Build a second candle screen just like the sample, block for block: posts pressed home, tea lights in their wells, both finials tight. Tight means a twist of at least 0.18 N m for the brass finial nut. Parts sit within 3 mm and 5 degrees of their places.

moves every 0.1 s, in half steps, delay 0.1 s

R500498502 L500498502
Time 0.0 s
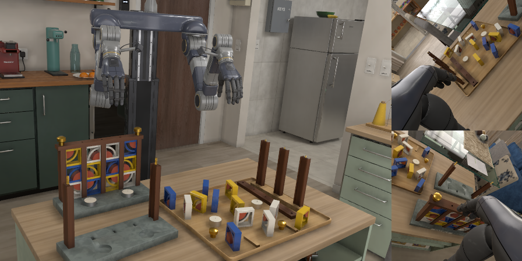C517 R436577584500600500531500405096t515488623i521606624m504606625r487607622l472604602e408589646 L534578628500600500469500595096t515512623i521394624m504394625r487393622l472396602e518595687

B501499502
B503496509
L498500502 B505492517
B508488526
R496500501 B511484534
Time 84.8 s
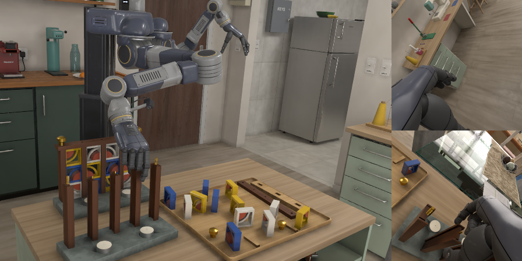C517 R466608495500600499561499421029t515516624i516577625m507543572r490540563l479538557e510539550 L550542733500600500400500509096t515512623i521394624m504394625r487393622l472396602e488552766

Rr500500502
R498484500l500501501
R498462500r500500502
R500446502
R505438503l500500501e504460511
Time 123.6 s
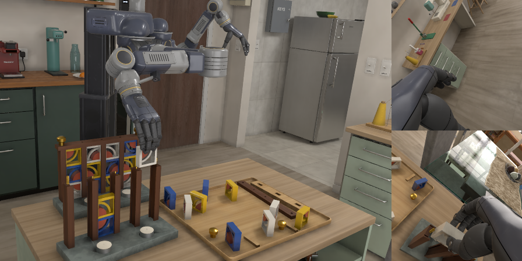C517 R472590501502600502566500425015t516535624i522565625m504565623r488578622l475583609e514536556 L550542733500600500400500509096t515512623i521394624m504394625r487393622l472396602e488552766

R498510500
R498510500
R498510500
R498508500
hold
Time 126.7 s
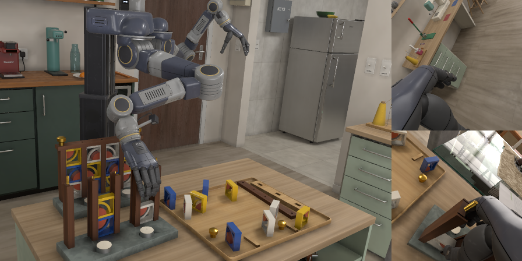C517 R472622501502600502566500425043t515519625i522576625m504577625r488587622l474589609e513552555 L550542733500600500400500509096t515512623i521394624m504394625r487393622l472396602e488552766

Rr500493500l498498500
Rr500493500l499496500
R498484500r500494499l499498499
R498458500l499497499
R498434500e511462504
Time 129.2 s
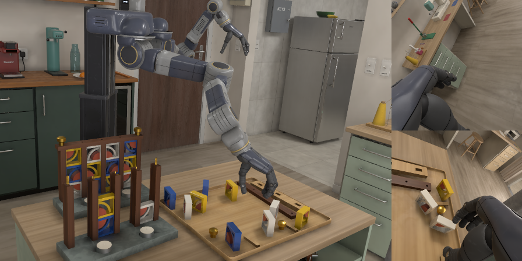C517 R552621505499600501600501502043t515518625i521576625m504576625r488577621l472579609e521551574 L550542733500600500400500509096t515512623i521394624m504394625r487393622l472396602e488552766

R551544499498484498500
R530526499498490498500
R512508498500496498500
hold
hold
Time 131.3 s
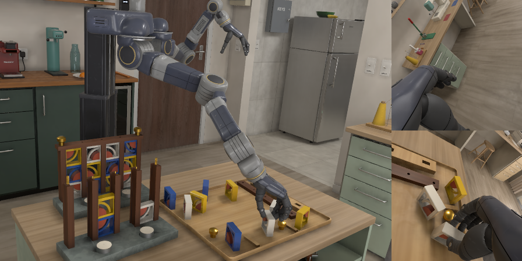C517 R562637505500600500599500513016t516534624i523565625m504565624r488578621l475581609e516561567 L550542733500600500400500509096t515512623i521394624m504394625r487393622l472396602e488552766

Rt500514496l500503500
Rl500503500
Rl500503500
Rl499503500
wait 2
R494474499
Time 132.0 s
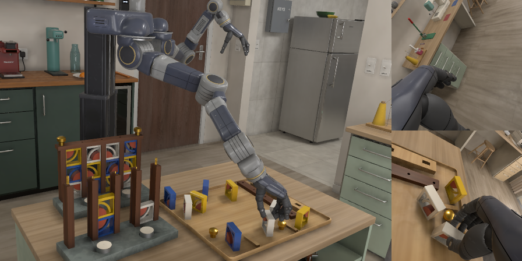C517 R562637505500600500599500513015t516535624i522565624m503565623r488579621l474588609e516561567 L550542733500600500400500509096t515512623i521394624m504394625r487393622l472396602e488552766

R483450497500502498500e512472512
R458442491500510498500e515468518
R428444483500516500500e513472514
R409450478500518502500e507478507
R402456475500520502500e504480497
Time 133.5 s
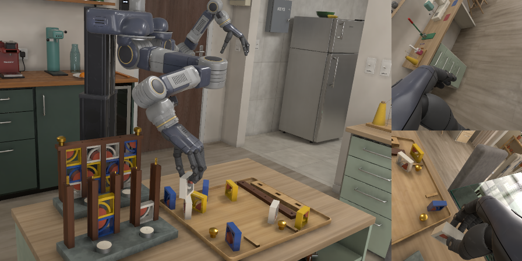C517 R495601487499600500593501462015t516534624i522565624m503564623r488579621l474588609e513543554 L550542733500600500400500509096t515512623i521394624m504394625r487393622l472396602e488552766

R402456477500520500500
R402458477500522502500e463482452
R404458475500522502500e459476451
R404458475500520500500e452480450
R402458477500520500500e449482452
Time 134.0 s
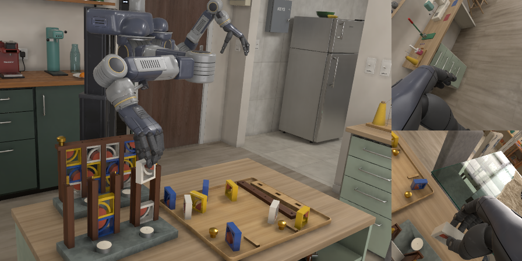C517 R471590481499600500584501446015t516535624i522565624m503564623r488579621l474588609e504539542 L550542733500600500400500509096t515512623i521394624m504394625r487393622l472396602e488552766

R402458477500522500500e445476455
R402458477500522500500
R402458477500520502500
R407468478500520502500
R417484478500518500500e444488472
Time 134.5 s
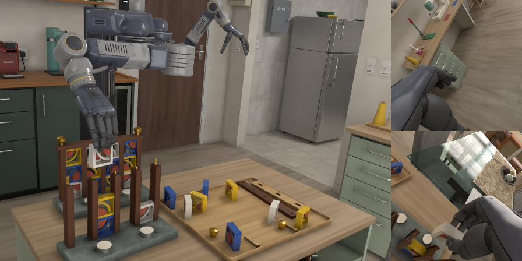C517 R444579474499600501572502431015t516535624i522565624m503564623r488579621l474588609e488534529 L550542732500600500400500509096t515512623i521394624m504394625r487393622l472396602e488552766

R449512487500512500500
R481534497
R498526500
R500508502
hold
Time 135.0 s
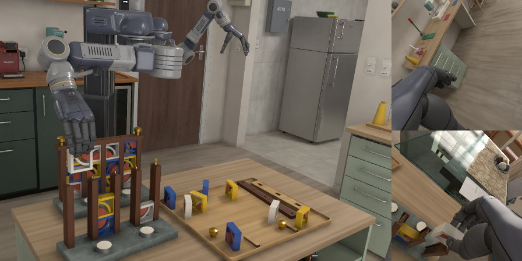C517 R436583471499600502567502425015t516534624i522565624m503564623r488579621l474588609e480535525 L550542732500600500400500509096t515512623i521394624m504394625r487393622l472396602e488552766

hold
hold
hold
R498500500
R498504500502500502500
R498508498504500501500
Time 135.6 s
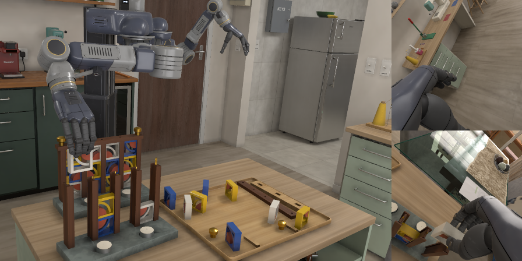C517 R435584471498600502567502425015t516534624i522565624m503564623r488579621l474588609e480535525 L550542732500600500400500509096t515512623i521394624m504394625r487393622l472396602e488552766

R498510498
R498510500
R498508502
R498508502
R498508500
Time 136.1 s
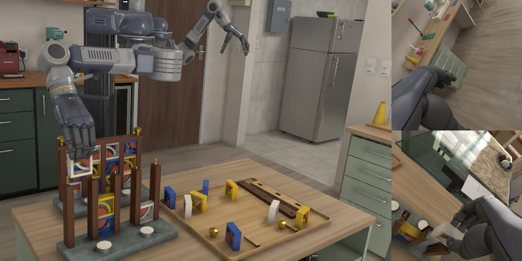C517 R435587471498600503567504426015t516534624i522565624m503564623r488579621l474588609e480537525 L550542732500600500400500509096t515512623i521394624m504394625r487393622l472396602e488552766

R498508500
R498508500
R498508502
R498510502
R498510502
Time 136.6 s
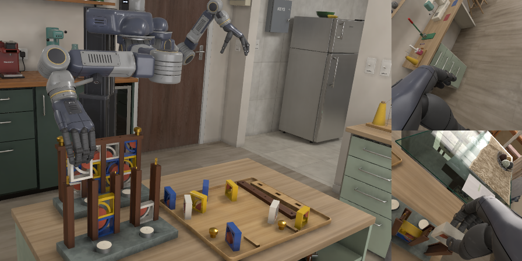C517 R436589471498600503567504426015t516534624i522565624m503564623r488579621l474588609e480539525 L550542732500600500400500509096t515512623i521394624m504394625r487393622l472396602e488552766

R498508502
R498508500e500500500
R498508500e500500500
R498508500e500502500
Re500502500
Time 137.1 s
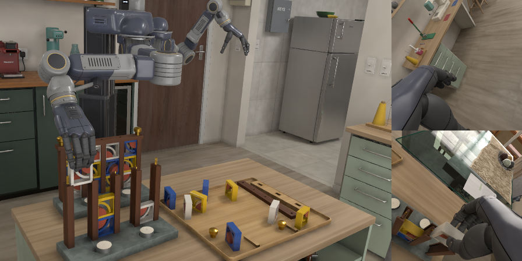C517 R436592471498600503567504425015t516534624i522565624m503564623r488579621l474588609e480539525 L550542732500600500400500509096t515512623i521394624m504394625r487393622l472396602e488552766

R498500502
hold
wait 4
R498498502
hold
hold
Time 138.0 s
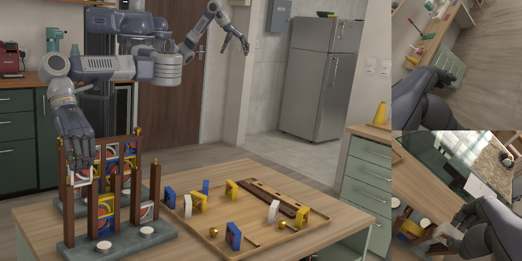C517 R436593471498600503567504426015t516534624i522565624m503564623r488579621l474588609e480540525 L550542732500600500400500509096t515512623i521394624m504394625r487393622l472396602e488552766

R498522502
R498546500
R498560500e500528502
R496564501e496530501
R496564501e498528502
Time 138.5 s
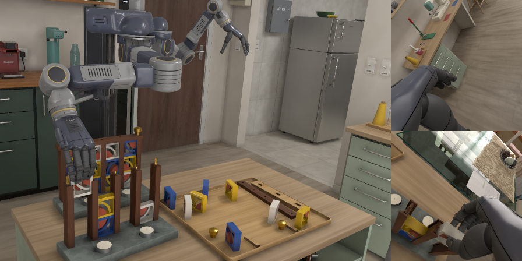C517 R436601471498600504567504426015t516534624i522565624m503564623r488579621l474588609e480544525 L550542732500600500400500509096t515512623i521394624m504394625r487393622l472396602e488552766

R498562502
R498552502500500502500
R498538502
R500520502
hold
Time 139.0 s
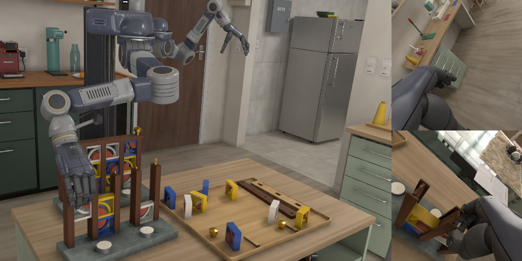C517 R435618471497600504567505426015t516534624i522565624m503564623r488579621l474588609e479552526 L550542732500600500400500509096t515512623i521394624m504394625r487393622l472396602e488552766

R498498500
hold
Rt500510497i500495498m500495498l500504499
Rt500503499i500498499m500498499l500501500
Rt500499500i500501500m500501500r500501500
Rt500498500i500502500m500502500r500503500l500499500
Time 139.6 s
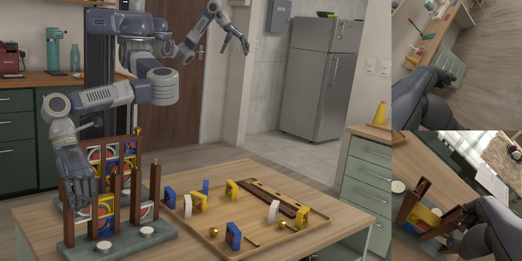C517 R435618471497600504567505426017t516533625i523566624m503565623r488579621l473589609e479552526 L550542732500600500400500509096t515512623i521394624m504394625r487393622l472396602e488552766

Rt500497500i500504500m500504500r500504500l500502499
Rt500496500i500504500m500504500r500505500l500504499
R498500502t500486500i499510501m500511501r500509500l500506498
Rt499487500i499508501m501508502r500506500l500503499
Ri499505501r500501500l499501500
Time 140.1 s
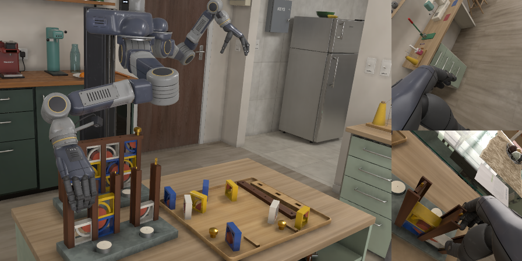C517 R435618471497600504567505426038t516522625i522575625m503575624r488588621l473594607e479552526 L550542732500600500400500509096t515512623i521394624m504394625r487393622l472396602e488552766

Rr500496500l499498501
Rr500494500l500496501
Rr500494500l500495502
R498494500r500493500l500494501
R498474500r500494500l500494501
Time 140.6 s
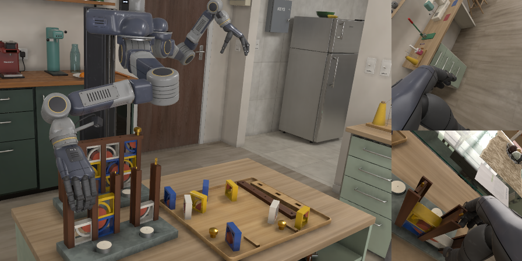C517 R435618471497600504567505426043t515518625i521576625m504576625r488582621l472590609e479553526 L550542732500600500400500509096t515512623i521394624m504394625r487393622l472396602e488552766

R498450500l499497500e506470497
R498430500l499497500e503460495
R502418502l500494500e506458497
R509418504500496500500e510458500
R523426506500492500500
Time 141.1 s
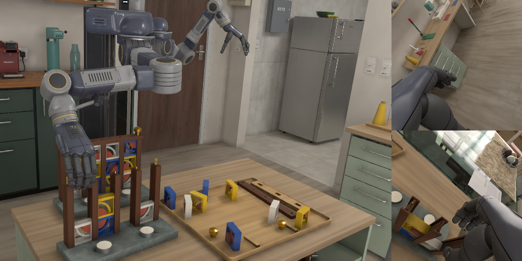C517 R437599471497600503567505426044t515518625i521576625m504576625r488577621l472580610e481542525 L550542733500600500400500509096t515512623i521394624m504394625r487393622l472396602e488552766

R554454508500480498500
R585482511500470498500
R600496512500466498500e554496531
R600500514500466498500e550494532
R598502515500466498500e547500534
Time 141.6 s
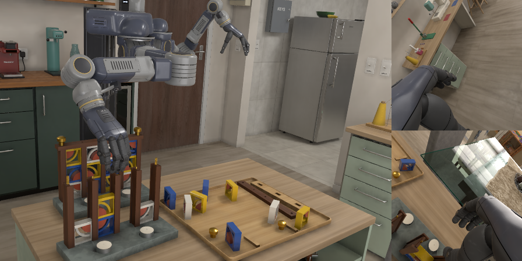C517 R456593474497600502583503444044t515518625i521576625m504576625r488577621l472579609e490540530 L550542732500600500400500509096t515512623i521394624m504394625r487393622l472396602e488552766

R598506513500464498500e543506533
R596516513500466498500e538506532
R596522513500466498500
R596524511500466498500
R594534512500468498500
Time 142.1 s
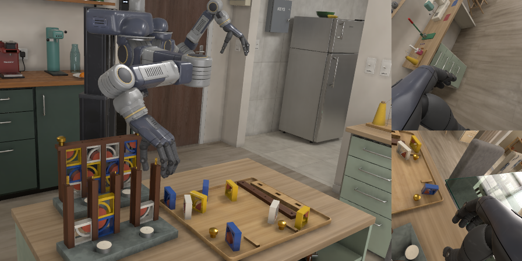C517 R484597478498600501597503474044t515518625i521576625m504576625r488577621l472579609e502541540 L550542733500600500400500509096t515512623i521394624m504394625r487393622l472396602e488552766

R589544510500470498500e521520525
R585550509500470498500e516516521
R581554510500472498500
R579558510500472498500
R581560510499472496500
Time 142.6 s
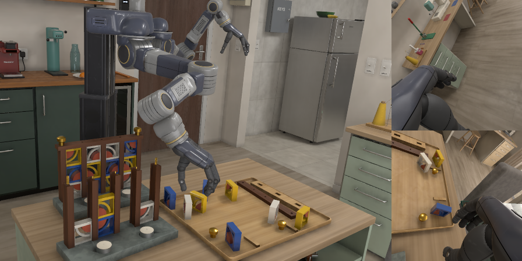C517 R511612481498600501600502506044t515518625i521576625m504576625r488577621l472579609e507549546 L550542733500600500400500509096t515512623i521394624m504394625r487393622l472396602e488552766

R581560508499472496500
R577560508498474498500e491522496
R573556509498476498500
R558542508500480498500
R540528505500486498500
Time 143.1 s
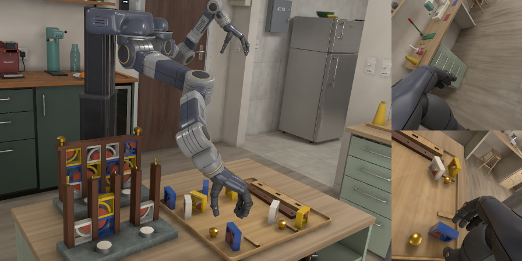C517 R532628484499600500596500530044t515518625i521576625m504576625r488577621l472579609e503556544 L550542733500600500400500509096t515512623i521394624m504394625r487393622l472396602e488552766

R519514503500492498500
hold
hold
hold
hold
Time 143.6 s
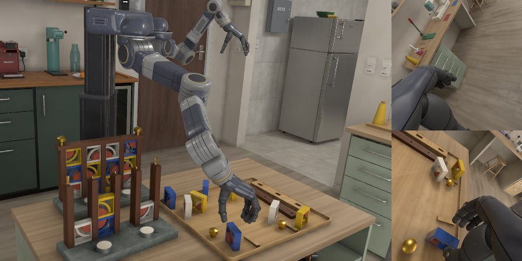C517 R535630484500600500594500533044t515518625i521576625m504576625r488577621l472579609e502558543 L550542733500600500400500509096t515512623i521394624m504394625r487393622l472396602e488552766

hold
R500498498
hold
hold
hold
R494518503t500502500i500499500r500496500l500496500
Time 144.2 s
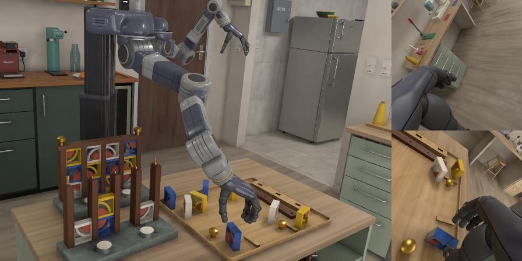C517 R535630484500600500594500533044t515518625i521576625m504576625r488577621l472579609e501558543 L550542733500600500400500509096t515512623i521394624m504394625r487393622l472396602e488552766

R492536503t500508499i499496500m500498500
R494536503t500502500i500499500m500499500
R498526502t500508498i500495499m500497499
R498516502t500499500i500499500m500497500
Rt500503500i500497500m500499500
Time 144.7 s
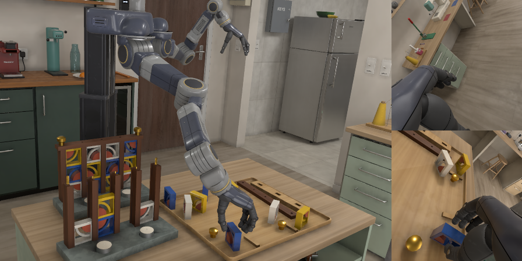C517 R534638484500600501594500533034t515524624i521572625m504574625r488573621l472575609e499561542 L550542732500600500400500509096t515512623i521394624m504394625r487393622l472396602e488552766

Rt500497501i500501501m500499501
hold
Rt501506500i500496500m500496500r500505500l501505500
Rt501510500i501493499m499495500l502505500
Rt501512499i501492499m500493498l502505500
Rt501512498i501492498m500493497l502504499
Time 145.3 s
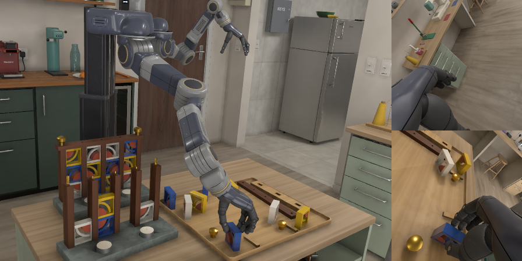C517 R534638484500600500594500533024t516530624i522567625m504569625r488577621l474580610e499562542 L550542732500600500400500509096t515512623i521394624m504394625r487393622l472396602e488552766

Rt502513497i500493498m500493497l501504499
Rt501514496i500493498m500493497
Rt500514496i500493498m500493497
Rt499514496
hold
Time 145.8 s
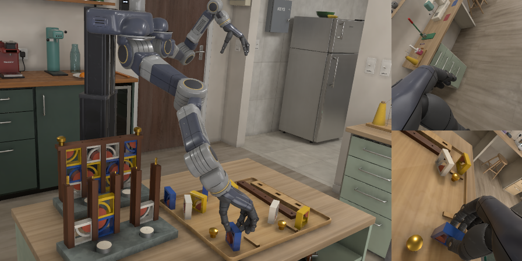C517 R534638484500600500594500533015t516534624i523564625m504565623r488578621l475584609e499562542 L550542732500600500400500509096t515512623i521394624m504394625r487393622l472396602e488552766

Ri499493498
hold
hold
R494472499498502500500
R486448499498504500500
R461440497500514500500e530468517
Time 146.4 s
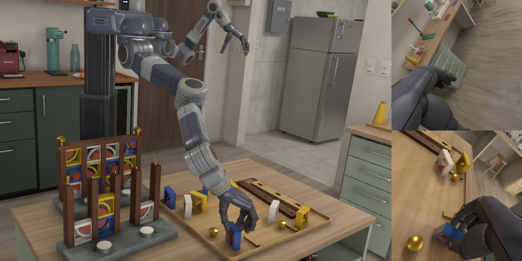C517 R533634484500600499595500532015t516534624i523564625m504565623r488578621l475584609e502559544 L550542732500600500400500509096t515512623i521394624m504394625r487393622l472396602e488552766

R434442494500524500500e527466515
R417444493500528502500
R411446492502530502500
R411450490502532502500
R409450490500532502500e498476490
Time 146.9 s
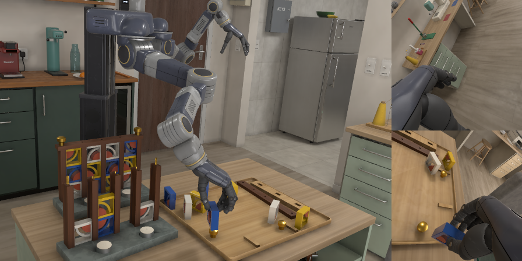C517 R514619481500600500600500508015t516534624i523564625m504565623r488578621l475584609e506552546 L550542733500600500400500509096t515512623i521394624m504394625r487393622l472396602e488552766

R409450490500532502500e496472489
R409450490500532502500e491476485
R407452490502532502500e487480482
R407450490502532502500e482476477
R407450490500532502500e479474475
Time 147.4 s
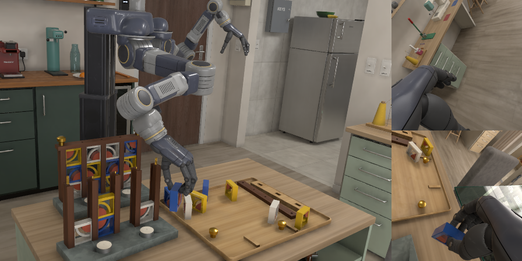C517 R491607478499600500598501480015t516534624i523564625m504564623r488578621l475584609e504547543 L550542733500600500400500509096t515512623i521394624m504394625r487393622l472396602e488552766

R409448490500532502500e477476476
R411448490502532502500e473476474
R411450490502532502500e466472470
R408450488500532500500
R407450490500532500500
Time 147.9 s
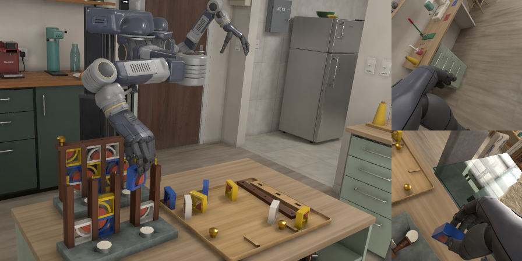C517 R466593475498600502587503451015t516534624i523564625m504564623r488578621l475584609e497539535 L550542732500600500400500509096t515512623i521394624m504394625r487393622l472396602e488552766

R407448490500532502500
R409452490500532502500e455470474
R413462489502530502500
R423476492500528502500
R452506494500516500500
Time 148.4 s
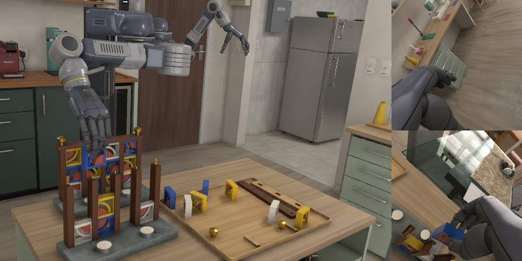C517 R439580471498600504566504425015t516534624i523564625m504564623r488578621l475584609e482533526 L550542732500600500400500509096t515512623i521394624m504394625r487393622l472396602e488552766

R484530499500506500500
R496526501
hold
hold
R498498502
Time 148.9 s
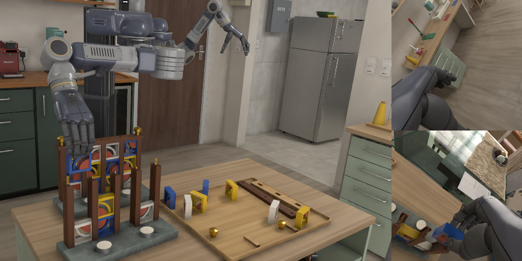C517 R435584471498600504562505422015t516534624i523564625m504564623r488578621l475584609e481535525 L550542732500600500400500509096t515512623i521394624m504394625r487393622l472396602e488552766

hold
hold
hold
R500500502
R498500502
hold
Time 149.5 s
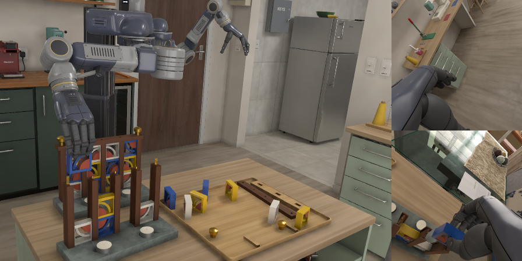C517 R436584471497600504562504422015t516534624i523564625m504564623r488578621l475584609e482536525 L550542732500600500400500509096t515512623i521394624m504394625r487393622l472396602e488552766

hold
hold
R498502502500498498500
R500506502
R500508502499496496500
R500508502
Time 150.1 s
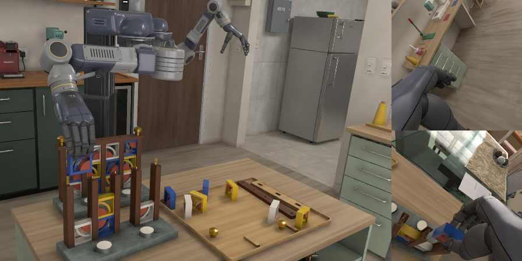C517 R436585471499600503563503423015t516534624i523564625m504564623r488578621l475584609e481536525 L550542732500600500400500509096t515512623i521394624m504394625r487393622l472396602e488552766

R498510500
R498510500
R498508500
R498508502e500496500
R498510502
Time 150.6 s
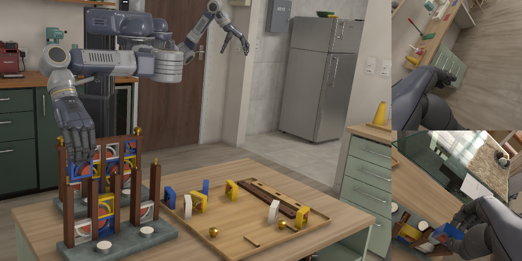C517 R436588471500600504564503423015t516534624i523564625m504564623r488578621l475584609e481537525 L550542732500600500400500509096t515512623i521394624m504394625r487393622l472396602e488552766

R498508500
R498510500
R498510500
R496510503
R496510503
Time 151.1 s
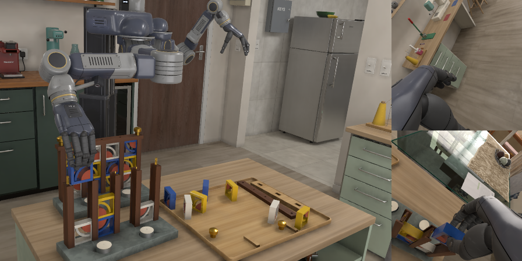C517 R436591471500600503564503423015t516534624i523564625m504564623r488578621l475584609e481538525 L550542732500600500400500509096t515512623i521394624m504394625r487393622l472396602e488552766

R498510502
hold
hold
R498502500
R498524502
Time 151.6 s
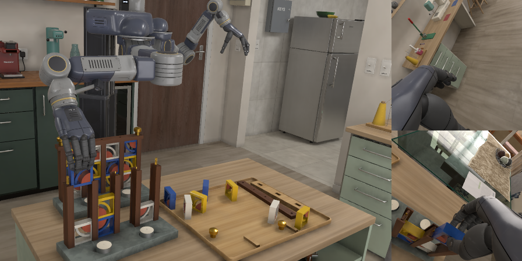C517 R436593471500600503564503423015t516534624i523564625m504564623r488578621l475584609e481540525 L550542732500600500400500509096t515512623i521394624m504394625r487393622l472396602e488552766

R498546502
R498558500e498524500
R498560500
R496562501
R496562501500500500500
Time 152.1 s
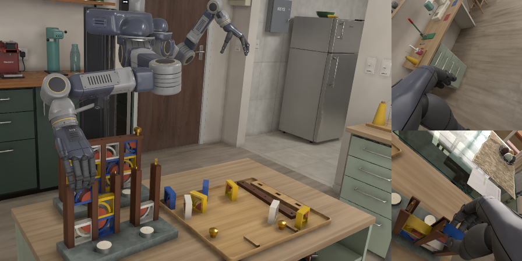C517 R436607471500600504564503423015t516534624i523564625m504564623r488578621l475584609e480545525 L550542732500600500400500509096t515512623i521394624m504394625r487393622l472396602e488552766

R496552501
R498538500e494516501
R498520500
hold
hold
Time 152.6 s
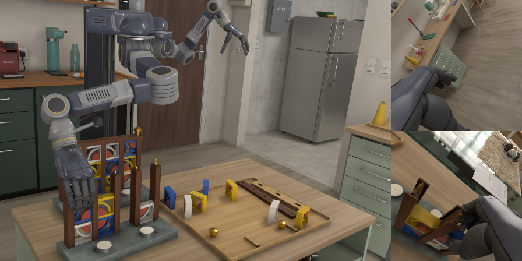C517 R436618471500600504564503423015t516534624i523564625m504564623r488578621l475584609e478552525 L550542733500600500400500509096t515512623i521394624m504394625r487393622l472396602e488552766

hold
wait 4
Rt500507498i500496499m500497499
Rt500499500i500499500m500499500
Rt500498500i500502500m500502500r500502500l500502500
Rt500498500i500503500m500503500r500503500l500503500
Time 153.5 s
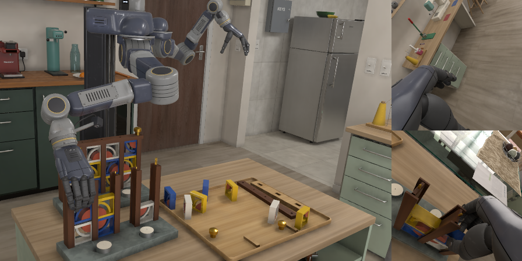C517 R436618471500600504564503423016t516533625i523565625m503565623r488578621l475584609e478552525 L550542732500600500400500509096t515512623i521394624m504394625r487393622l472396602e488552766

Rt500497500i500504500m500504500r500505500l500504500
Rt500489500i500508500m500508501r500508500l500506499
Rt500487500i499509501m500510502r500508500l499506499
Rm500507502r500504500l499502500
Rt499494500r500498500l499498501
